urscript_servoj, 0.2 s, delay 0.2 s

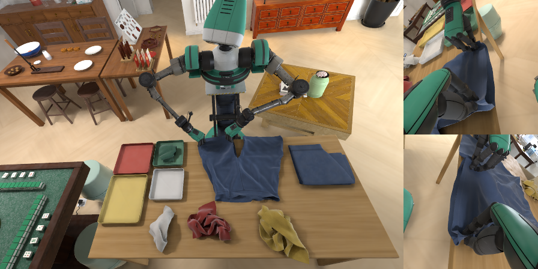R joints 69 74 -101 117 91 -29 -37, 361 -192 21, 0 1 -100, 38 93 1, 0, tips 13 41 124, 23 52 126, 7 54 128, -12 47 122, -27 49 109. L joints 64 47 -89 118 60 -44 1, 361 8 52, 0 -1 -100, -31 95 0, 0, tips 13 -40 125, 22 -51 126, 1 -49 127, -13 -47 122, -28 -49 110. Torso joints 286. Base. Camera 1143 -76 1108, -61 -8 -79, -1 100 -9
servoj([1.2108, 1.2996, -1.7563, 2.0393, 1.5821, -0.5047, -0.6455]) # right
rq_move(255) # right
set_thumb([0.013, 0.041, 0.124]) # right
set_index([0.023, 0.052, 0.126]) # right
set_middle([0.007, 0.054, 0.128]) # right
set_ring([-0.012, 0.047, 0.122]) # right
set_little([-0.027, 0.049, 0.109]) # right
servoj([1.1159, 0.8153, -1.5593, 2.0514, 1.0522, -0.7599, 0.0232]) # left
rq_move(255) # left
set_thumb([0.013, -0.040, 0.125]) # left
set_index([0.022, -0.051, 0.126]) # left
set_middle([0.001, -0.049, 0.127]) # left
set_ring([-0.013, -0.047, 0.122]) # left
set_little([-0.028, -0.049, 0.110]) # left
set_torso([0.286])
set_base([0.000, 0.000, 0.0000])

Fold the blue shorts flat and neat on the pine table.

servoj([1.2109, 1.3022, -1.7576, 2.0362, 1.5770, -0.5083, -0.6458]) # right
set_thumb([0.019, 0.076, 0.106]) # right
set_index([0.019, 0.029, 0.116]) # right
set_middle([0.004, 0.040, 0.120]) # right
set_little([-0.028, 0.050, 0.109]) # right
servoj([1.1077, 0.8220, -1.5643, 2.0449, 1.0444, -0.7536, 0.0159]) # left
set_thumb([0.020, -0.077, 0.106]) # left
set_index([0.019, -0.029, 0.116]) # left
set_middle([0.006, -0.037, 0.120]) # left
set_base([0.000, 0.000, -0.0001])
